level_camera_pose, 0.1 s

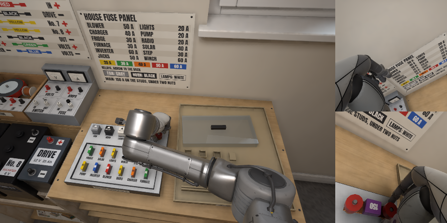R -56 651 440, -1 100 -1, 47 1 88, 18, tips 15 27 134, 16 75 136, 7 47 75, -11 43 69. L -248 92 438, 0 100 0, -2 0 -100, 104, tips 9 10 133, 25 -112 135, 7 -113 135, -11 -113 131. Base. Camera 711, -2 76 65, 100 3 0
R486663360499600499547501588018t500500500i500500500m500500500r500500500 L438523359500600500498500400104t500500500i500500500m500500500r500500500 B500500500

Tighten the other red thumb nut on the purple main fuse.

R486662360499600499505501600017t501500500m500500502r500500501
